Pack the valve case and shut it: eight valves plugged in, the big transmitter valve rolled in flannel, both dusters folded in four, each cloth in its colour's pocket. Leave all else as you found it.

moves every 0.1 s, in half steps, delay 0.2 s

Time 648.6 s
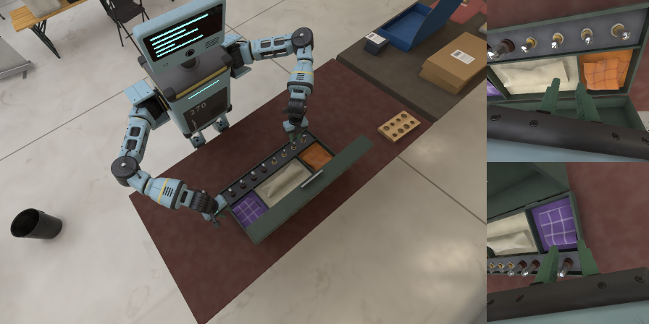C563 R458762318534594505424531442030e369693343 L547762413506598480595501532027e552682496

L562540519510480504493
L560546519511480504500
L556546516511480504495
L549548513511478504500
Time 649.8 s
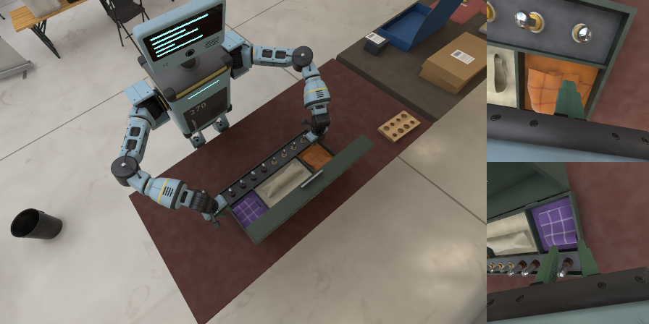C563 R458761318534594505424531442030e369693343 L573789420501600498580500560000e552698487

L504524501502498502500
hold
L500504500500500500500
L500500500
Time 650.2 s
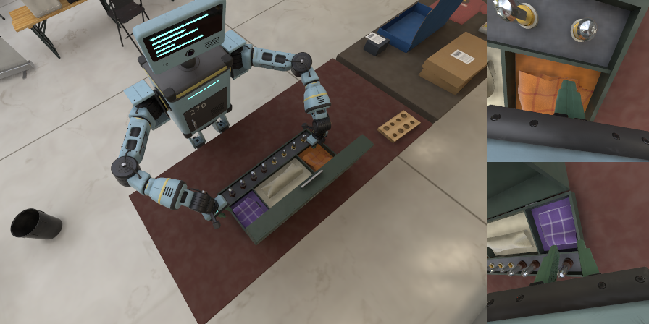C563 R458762318534594505424531442030e369693343 L575795420500600500579500561000e552703484

hold
hold
L500506500
L502512500
L502518500
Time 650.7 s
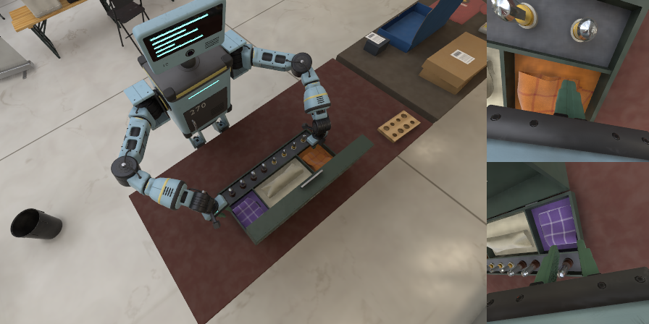C563 R458762318534594505424531442030e369693343 L575796420500600500579500561000e551703484

L504520501
L504522501
L504522501
L502518500
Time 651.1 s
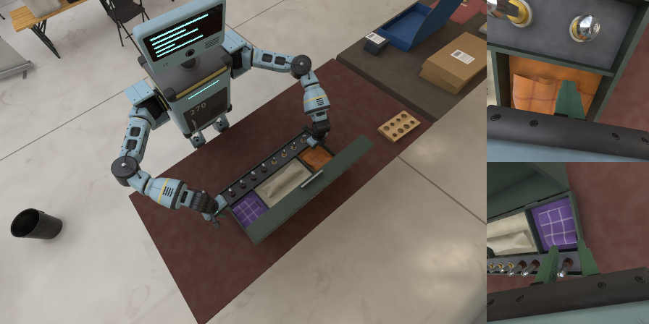C563 R458762318534594505424531442030e369693343 L575800421500600500579500561000e551705483

L500514500
L502510500
L502508500
L500508500
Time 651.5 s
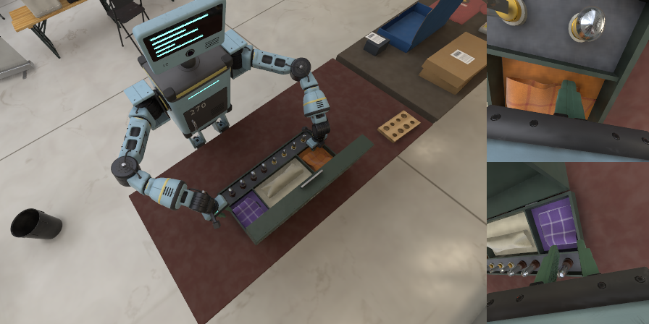C563 R458762318534594505424531442030e369693343 L576803421500600500579500561000e551708482

L500506500
L500504500
L500504500
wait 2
L500506500
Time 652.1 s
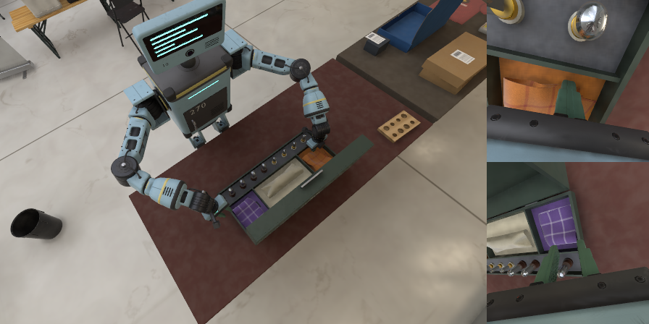C563 R458762318534594505424531442030e369693343 L576804421500600500579500561000e550709481

hold
L500508500
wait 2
L502508502
L504508503
L506508503
L507508505
L507508505
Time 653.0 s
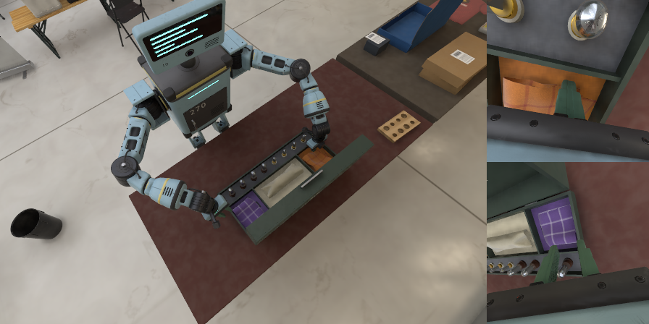C563 R458762318534594505424531442030e369693343 L576804420500600500579500561000e550709481

L509508508
L509508508
L509508508
L507508507e499498496
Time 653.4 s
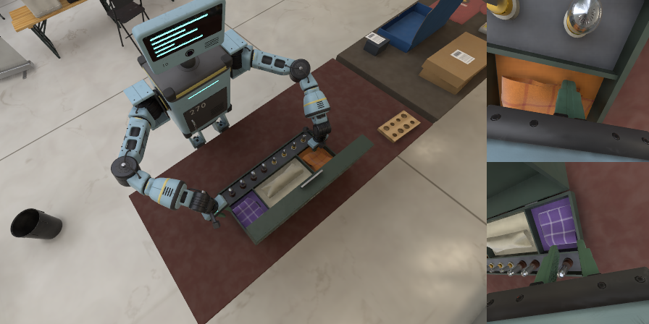C563 R458762318534594505424531442030e369693343 L577804421500600500579500561000e550710481

L509508508
L509508506
L509508508
L507508507
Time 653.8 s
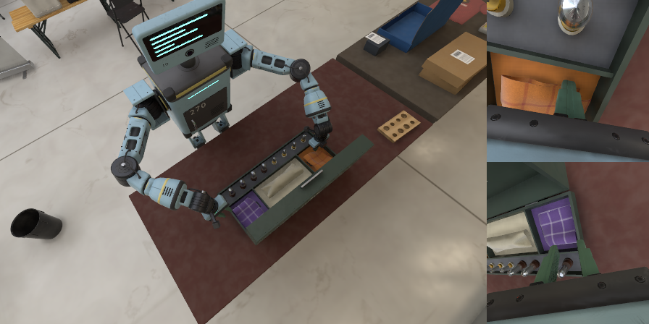C563 R458762318535594505424531442030e369693343 L579804422500600499579500561000e550709481

L505508507
hold
L503508505
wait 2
L501506504
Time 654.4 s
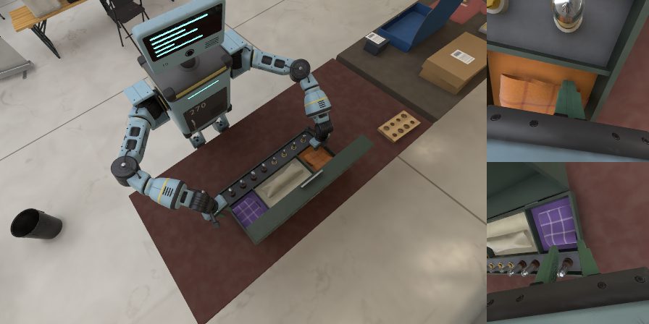C563 R458762318535594505424531442030e369693343 L580804422500600499579500561000e550710481

L501502504
L501496504
L500488502500500500514
L498480500498500498506
L494472499498500498508
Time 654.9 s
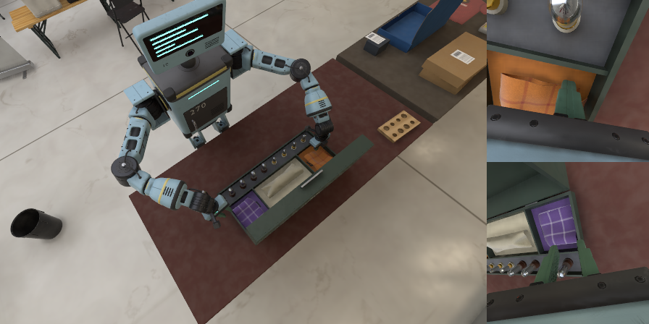C563 R458762318534594505424531442030e369693343 L580804422500600500579500561000e550709482

L490466498496500497500
L486462498496500497509
L484460497496500497500
L484460497496500497504
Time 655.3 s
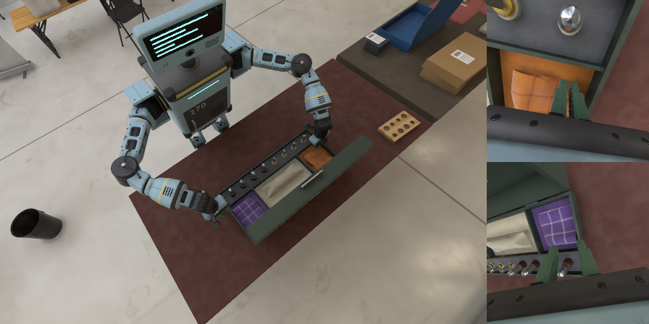C563 R458761318535594505424531442030e369693343 L578797422502600498579500561008e552705485

L482458497494500497500e505466519
L481454495494500497505
L477450492495500495500
L473446489493500495505
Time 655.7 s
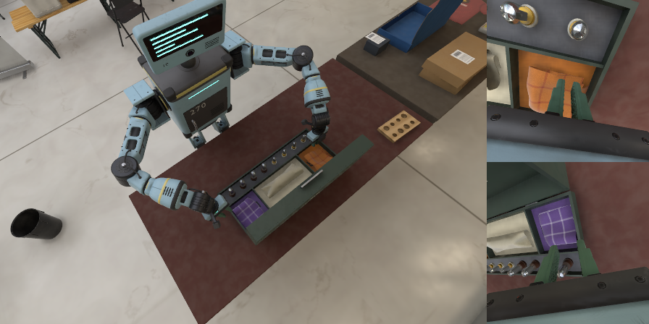C563 R458762318534594505424531442030e369693343 L575788421505600494579500561017e553698490

L470446487493500495500
L470448487493500495500
L476458488494500497500
L484470489496500497500
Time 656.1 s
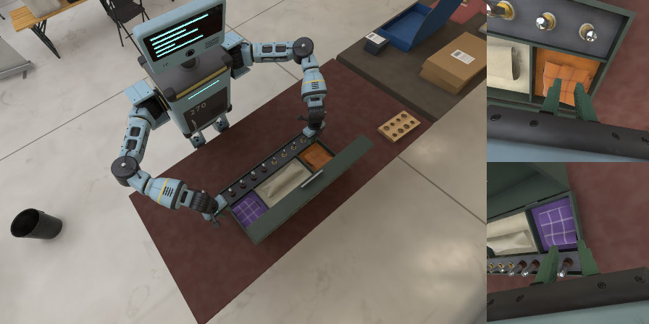C563 R458761318535594505424531442030e369693343 L569776419509599489579500561022e553692495

L491484494
L498496500500500500505
L500502500
L500502500500500500497
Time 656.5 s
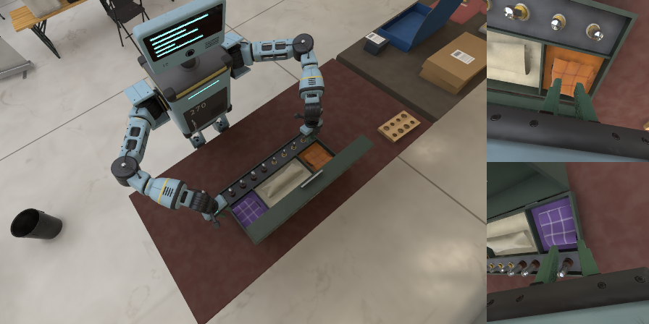C563 R458762318534594505424531442030e369693343 L566770417511598486579499561022e553689496

hold
hold
R488498498498500500504 L495486493500506500500e497486493
R472494499498500502510 L489468484502514498500
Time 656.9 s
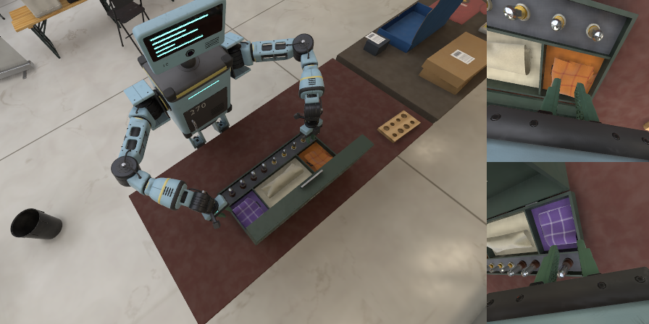C563 R458762318534594505424531442030e369693343 L566771417511598486579499561024e553689496

R456488498497500504500 L484450473503522494500
R443488500497500506507 L479442468503528492500
R438486503497500506500 L480434464503532492500
R438486507497500506508 L480436462505532493504
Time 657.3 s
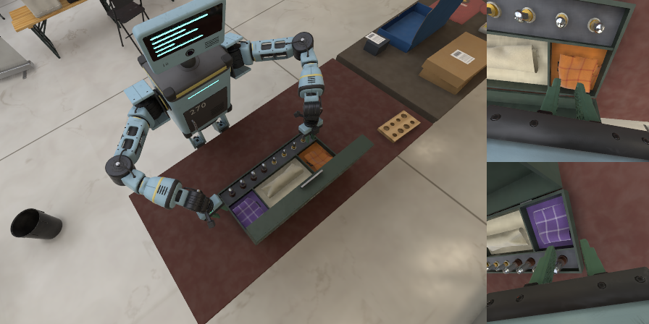C563 R451760318533594503424528442046e364692343 L563763413512598487586497551024e552685494

R439486512497498506500 L483440460505530493500
R440486518497498506507 L483442460503530492497e487472467
R443488523495498505500 L485446461503532492500e485470467
R445490527495494507506 L485450461505532493500
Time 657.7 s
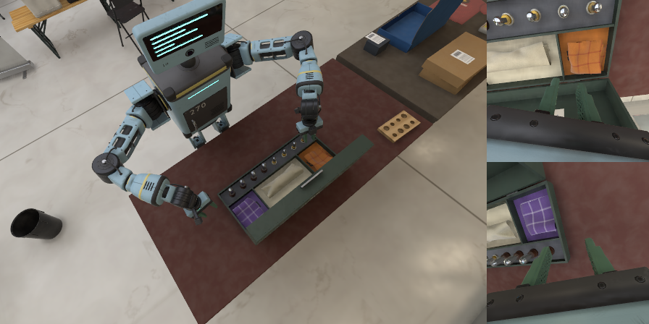C563 R438757320529596501423524440061e352690345 L559749404514598487595490529028e550680488

R446490529495488507500e452494518 L485452459505532493500
R448492531495484507505e456494519 L487456459503530492500
R451494534495482507500e454498520 L489458457501530492500
R451494536495482507505 L490460456502530490500
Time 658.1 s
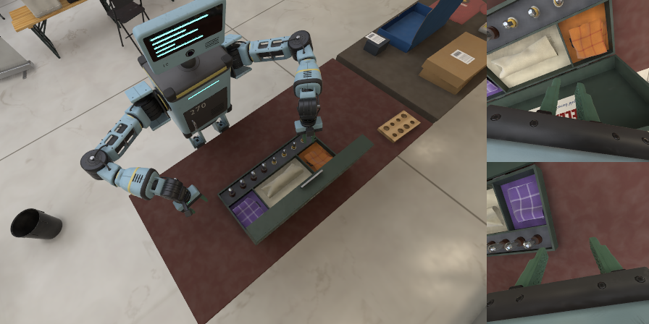C563 R425754326525597498426518435073e340689349 L556738396516598486599484505025e547674481

R453494538495482505500 L492462452502530490504
R457496539495482505500 L493462450500530490500
R466498535497486506500 L493460448500530490496
R477500526497490504500 L495462448500530488500
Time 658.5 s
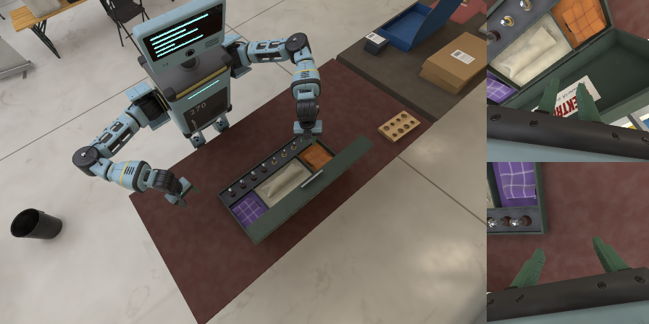C563 R415753334521598497435512425078e330690354 L554729386519597483596478482029e543671473

R490500512 L495464446500532490500
R497500504500498502505 L496466444500532490500
L496470444500530490500
L497472447500530488500
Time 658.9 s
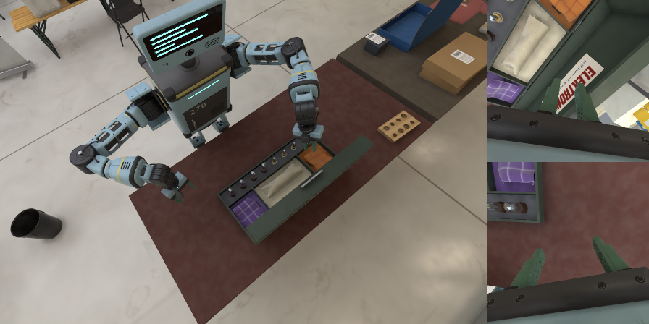C563 R411753338519598496440509421078e325691357 L553721374522595479587471460025e538670464

L499474449500530488500e470498462
R500500500500502498497 L498476451498530489500e472498465
L498482455498530489500e475502467
R500500500500500500500 L499488457500530490503
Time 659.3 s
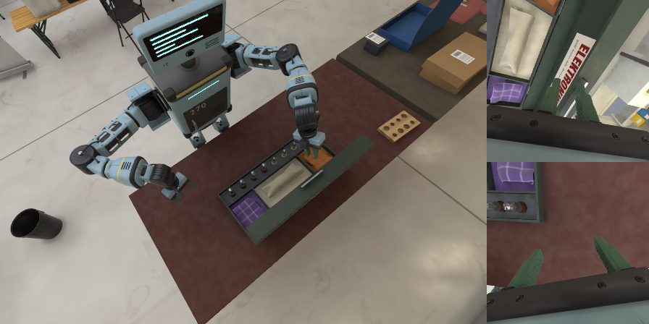C563 R411753338519598496440508421083e325691356 L552715363525593474573464442025e532670455

L503496462499524492500
L504502464499516494495
L503512470
L501520474500502498500
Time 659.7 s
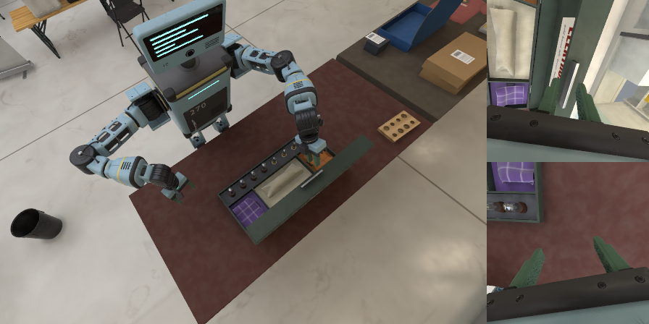C563 R411753338519598496440508421080e325691356 L552713354525592468558460429028e527672448

L502526478
L503528480
L504524487
L504518490
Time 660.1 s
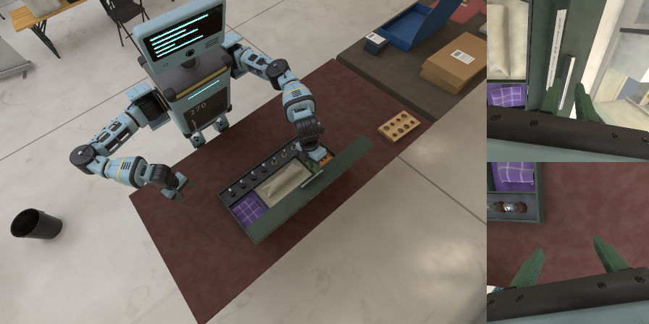C563 R411753338519598496440508421080e325691356 L553717348525591468556460427023e521676441

hold
hold
hold
hold
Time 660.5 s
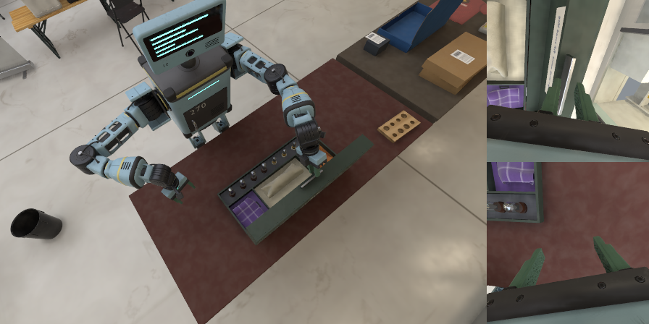C563 R411753338519598496440509421080e325691356 L553721347525591468556459427023e519679438

L500506500
L502512498500500500503
L503520496
L503522494500500500493
L503522494
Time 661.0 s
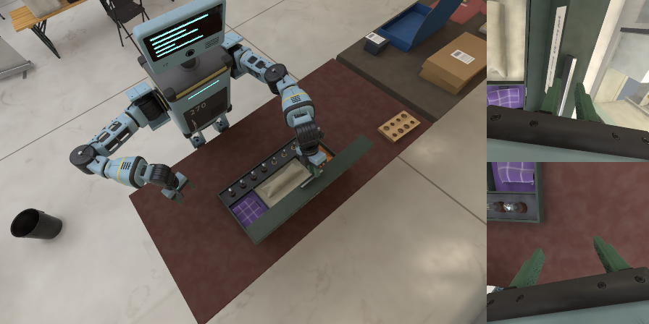C563 R411753338519598496440509421080e325691356 L554722347525591468556459428026e519681438

L503516496500500500493
L503510496
L501506496
L500504498
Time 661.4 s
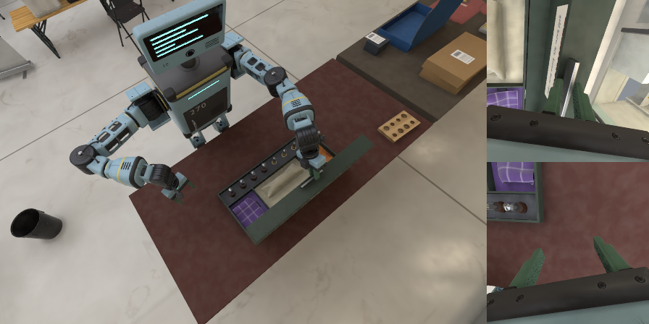C563 R411753338519598496440509421080e325691356 L554726346525591468556459427018e519683437

hold
hold
L499502504
L497502508
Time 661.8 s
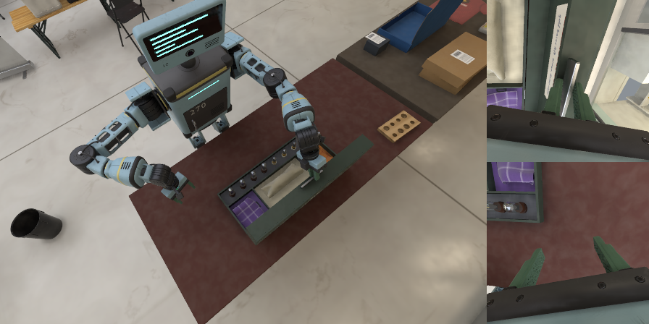C563 R411753338519598496440509421080e325691356 L554727345525591468556459427018e518683436

L492500511
L489498514
L487498518
L487498518e519482522
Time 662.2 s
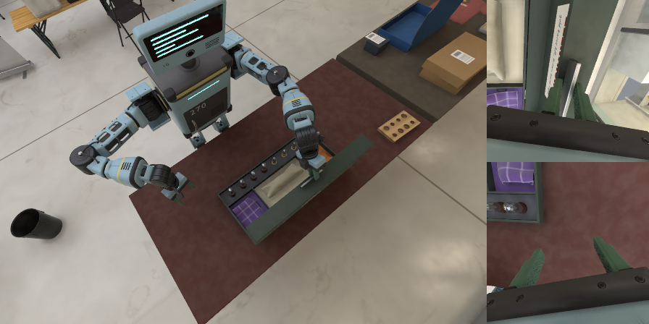C563 R411753338519598496440509421080e325691356 L554727346525591468556459428019e521682439

L484500520e518480523
L482500523
L481500525
L481502525
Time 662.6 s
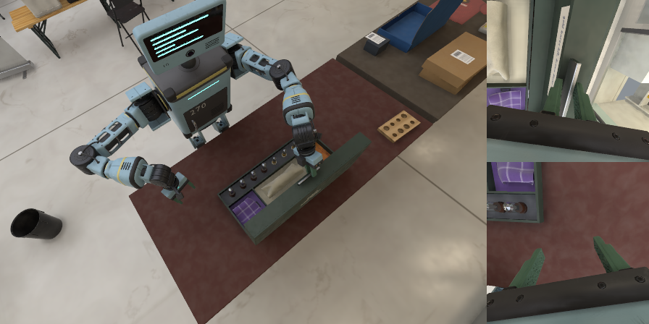C563 R411753338519598496440509421080e325691356 L551726350526591467556459428019e526678445

L479502529
L476504532502500500496
L474506534
L473510536
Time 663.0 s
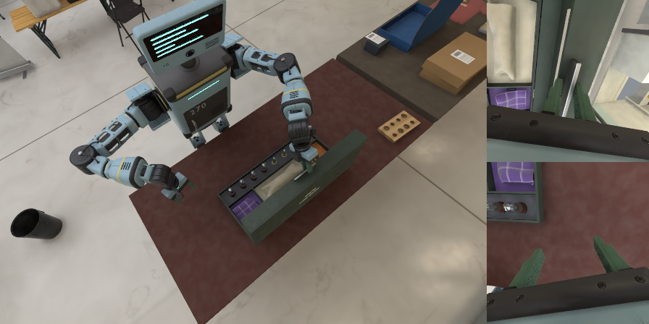C563 R411753338519598496440509421080e325692356 L547726354526591467556458428017e530676449

L474512534e517488531
L474514534502500500500e514486527
L476516532500500500500e514488527
L476518532500502500500e516492527
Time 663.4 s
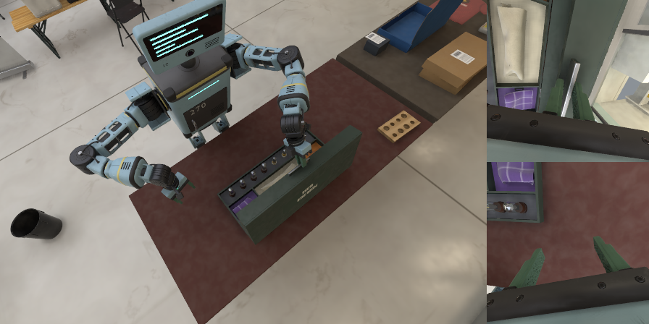C563 R411753338519598496440509421080e325691356 L542727362526591467556457429016e534672457

L476518532498500500500e514492525
L476520532498500498500
L476516532498500498500
L476518532498500498500
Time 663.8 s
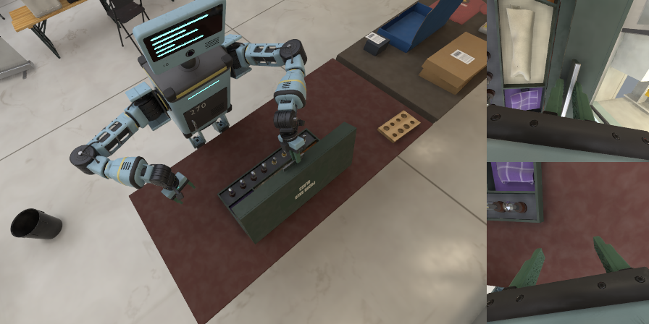C563 R411753338519598496440509421080e325692356 L537729367527589464555455429016e537670461

L478518531496500497500
L479520529496500497500
L479522529495500495500
L479522529495500495500
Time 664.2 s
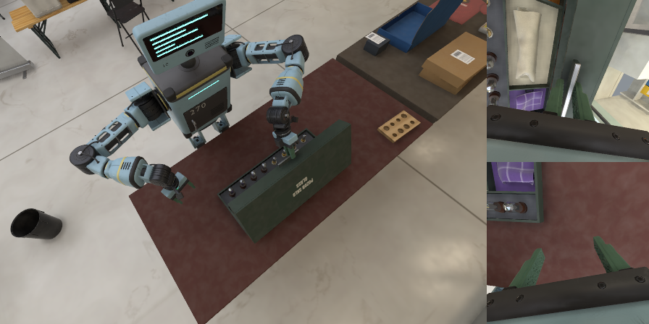C563 R411753338519598496440509421080e325691356 L533732373530587461553451431016e539669467

L479520529493502495500
L479522527493502495500e505496515
L479522527491500494500
L481522525491500494500
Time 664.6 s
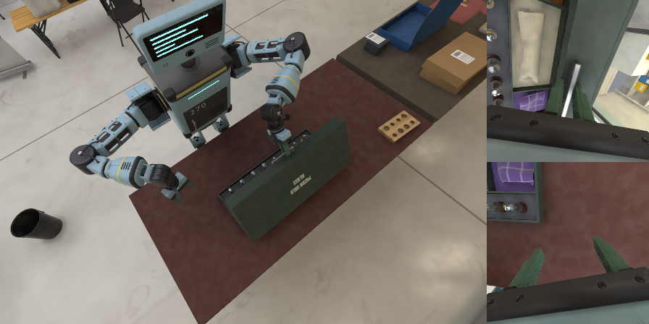C563 R411753338519598496440509421080e325691356 L528735379533583456551445434016e541669470

L484520522495500495500
L489516516496500497500
L494510509
L497506504
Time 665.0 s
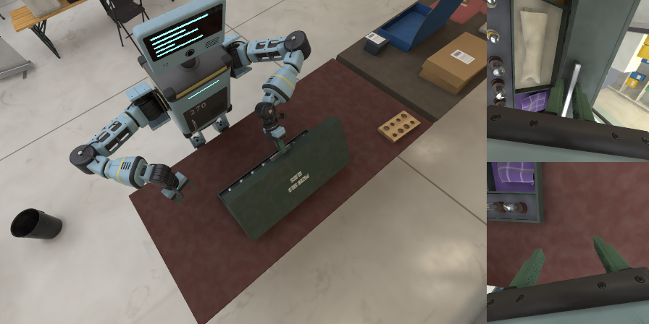C563 R411753338519598496440509421080e325691356 L525739384537579451548439437015e542669473

hold
hold
L495508507498502500500
L492514513494502497500
L487520518492502497500
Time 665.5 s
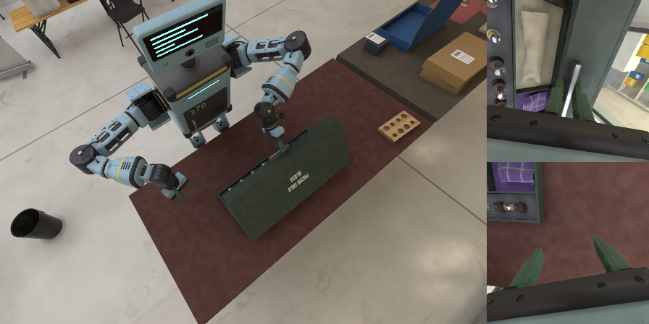C563 R411753338519598496440509421080e325691356 L524739385536578450548438438015e543670474

L484524524490502496500
L483528526491502494500
L484530524491502494500
L484530524489502496500
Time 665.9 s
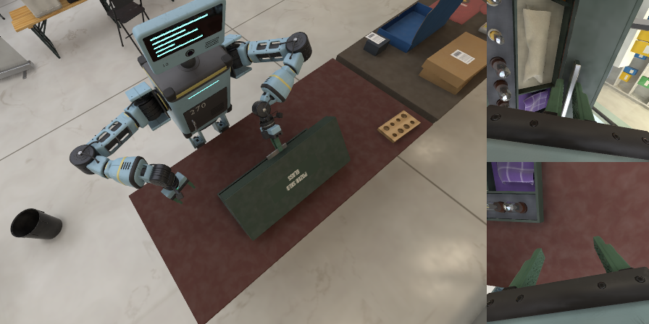C563 R411753338519598496440509421080e325691356 L521743388538574444545433441015e544672475

L484530524489504496500e508524501
L486530522491504494500e505522497
L486530522491502494500
L486532522489502494500
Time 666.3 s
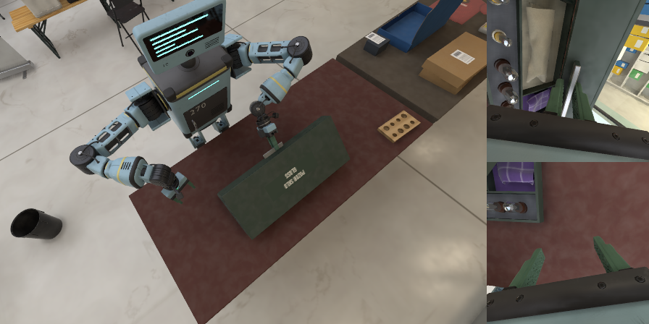C563 R411753338519598496440509421080e325691356 L517749393539566436540425447015e546678475

L484534522489504496500
L486532520490504496500
L486532520490502496500e506548499
L486534520491502494500e510560504
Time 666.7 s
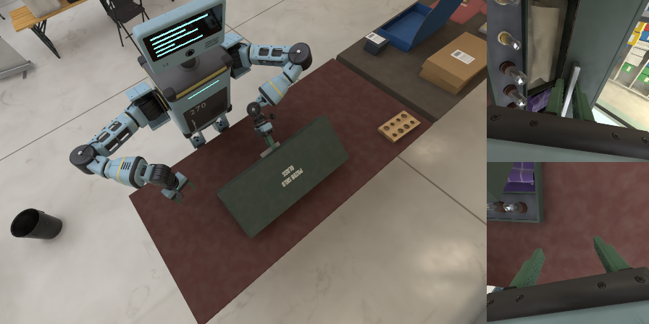C563 R411753338519598496440509421080e325691356 L514755397540560431537420452015e547684475

L487534518491504494500e508558503
L489534516490504496500e505560507
L489534516490502496500e506566513
L489534514490502496500e503568519
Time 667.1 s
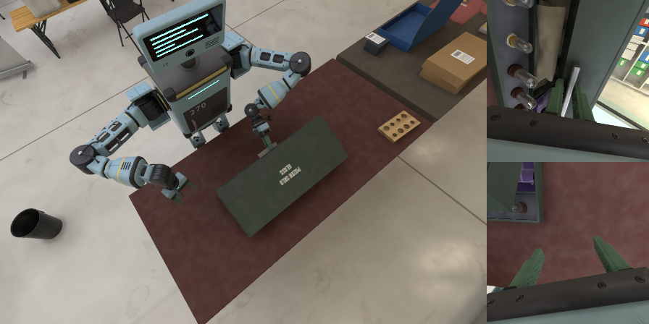C563 R411753338519598496440509421080e325692356 L511762401540552425532415458015e549698475

L490536512490504496500e500564520
L492536513493504495500e497554516
L492538513495504495500e497552516
R500500500 L492538511492504497500e496554522
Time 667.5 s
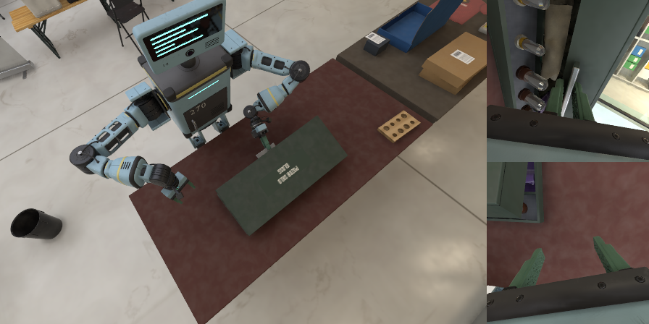C563 R411753338519598496440509421080e325691357 L509768404540546421529412463015e549709478

L492538511492504499500e495548519
L494528509494502499500e494534513
L497522506496502497500e496526511
L497512504e497516508
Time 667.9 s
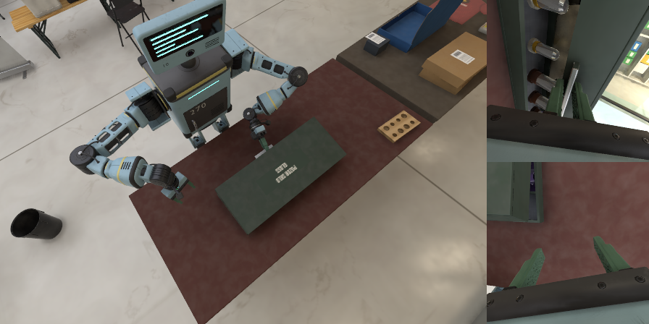C563 R411753338519598496440509421080e325692356 L507776406539541418526409467015e549719482

hold
hold
hold
L500506500
L500512502498500500500
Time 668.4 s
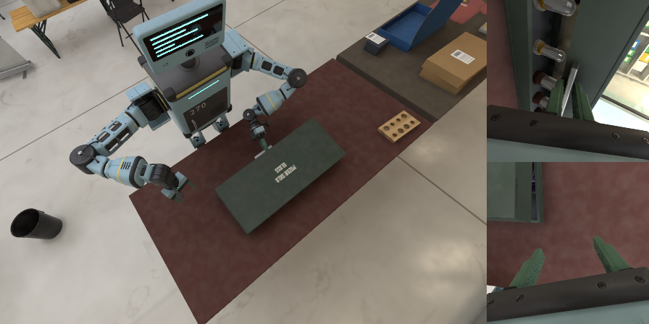C563 R411753338519598496440509421080e325691357 L507778407539540417524409468015e548723484

L497518504
L497522506498500498500e494526511
L497524506496500497500e493532515
L497526506e493530515
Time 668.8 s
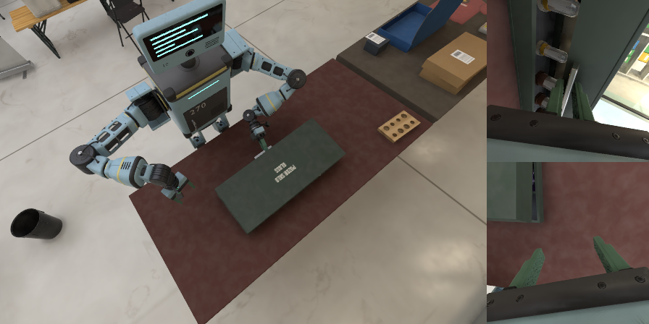C563 R411753338519598496440509421080e325691356 L507780407539539416524408469015e547725484

L497524504496502497500
L498520502496502497500
L498518502
L500514502
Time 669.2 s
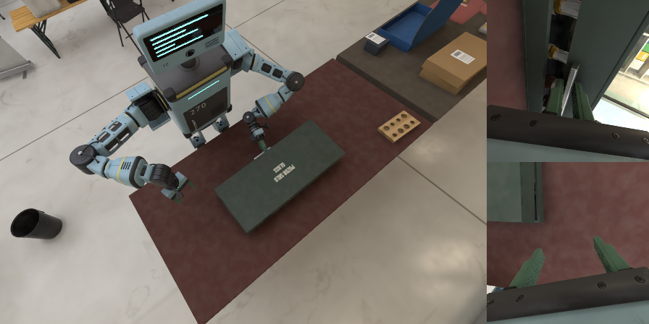C563 R411753338519598496440509421080e325691356 L506786408539535415522407471015e545732487

L500512502500500500500
L500514500
L500514500
L500514500498500500500
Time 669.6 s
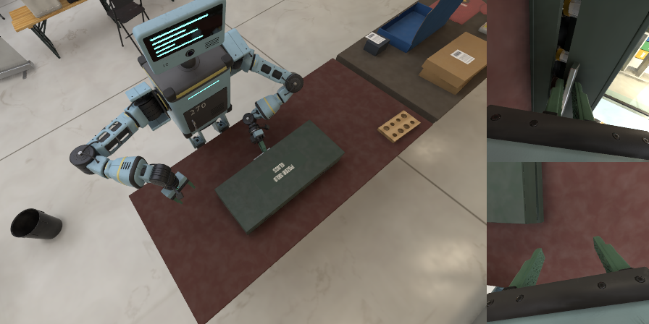C563 R411753338519598496440509421080e325691357 L506788409539535415521407472015e545733487

L500512500
L500512500
L500510500
L500508500
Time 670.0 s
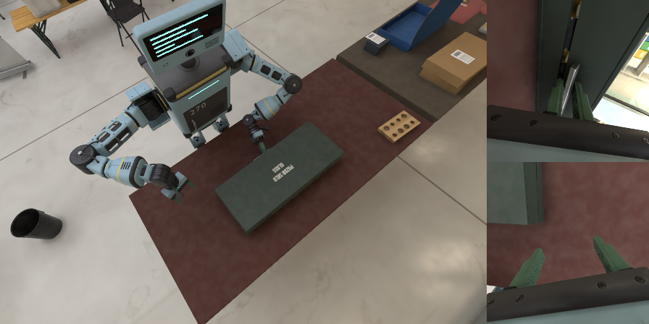C563 R411753338519598496440509421080e325691356 L505791409539534414521406473015e544735487

hold
hold
hold
L502502498
